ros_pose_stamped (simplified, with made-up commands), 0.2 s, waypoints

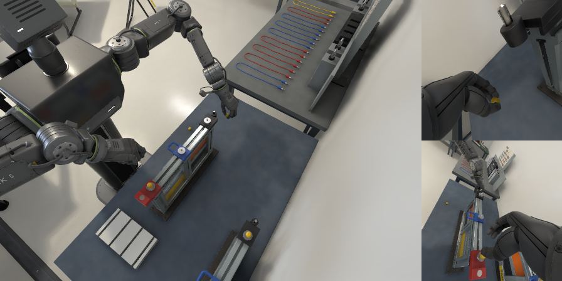R 352 -62 392, 0 0 -100, 51 86 0, 26, tips 12 20 105, 20 58 106, 6 59 105, -9 34 55, -18 33 50. L 426 383 169, 1 1 -100, -100 9 0, 8, tips 13 -28 105, 20 -48 106, 5 -50 106, -8 -34 51, -18 -34 46. Base. Camera 684 -175 965, -27 44 -86, 83 55 2
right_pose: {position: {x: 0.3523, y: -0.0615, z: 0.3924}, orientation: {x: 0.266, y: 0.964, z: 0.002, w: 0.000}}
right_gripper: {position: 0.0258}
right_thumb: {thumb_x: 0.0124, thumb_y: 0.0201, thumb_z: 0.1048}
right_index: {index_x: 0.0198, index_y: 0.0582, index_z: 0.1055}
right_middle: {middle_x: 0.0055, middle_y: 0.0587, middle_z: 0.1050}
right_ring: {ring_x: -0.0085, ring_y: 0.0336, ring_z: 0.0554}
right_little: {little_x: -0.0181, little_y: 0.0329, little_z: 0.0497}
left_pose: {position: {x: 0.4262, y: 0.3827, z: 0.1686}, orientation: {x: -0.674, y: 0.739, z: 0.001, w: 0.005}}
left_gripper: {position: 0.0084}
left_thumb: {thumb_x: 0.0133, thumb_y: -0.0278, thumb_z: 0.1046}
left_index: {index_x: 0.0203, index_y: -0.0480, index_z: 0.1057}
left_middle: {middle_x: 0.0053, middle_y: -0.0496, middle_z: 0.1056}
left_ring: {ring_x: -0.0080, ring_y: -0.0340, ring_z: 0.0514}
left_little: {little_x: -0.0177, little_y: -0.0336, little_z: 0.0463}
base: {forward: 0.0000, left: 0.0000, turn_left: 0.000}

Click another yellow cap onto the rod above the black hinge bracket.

right_pose: {position: {x: 0.3527, y: -0.0616, z: 0.3924}, orientation: {x: 0.266, y: 0.964, z: 0.002, w: 0.001}}
right_thumb: {thumb_x: 0.0124, thumb_y: 0.0196, thumb_z: 0.1044}
right_ring: {ring_x: -0.0086, ring_y: 0.0336, ring_z: 0.0552}
right_little: {little_x: -0.0179, little_y: 0.0330, little_z: 0.0497}
left_pose: {position: {x: 0.4312, y: 0.3563, z: 0.2417}, orientation: {x: -0.637, y: 0.771, z: -0.001, w: -0.001}}
left_gripper: {position: 0.0000}
left_thumb: {thumb_x: 0.0137, thumb_y: -0.0336, thumb_z: 0.1033}
left_index: {index_x: 0.0197, index_y: -0.0446, index_z: 0.1047}
left_middle: {middle_x: 0.0052, middle_y: -0.0469, middle_z: 0.1043}
left_ring: {ring_x: -0.0080, ring_y: -0.0343, ring_z: 0.0511}
left_little: {little_x: -0.0174, little_y: -0.0338, little_z: 0.0460}
base: {forward: -0.0002, left: -0.0002, turn_left: -0.001}
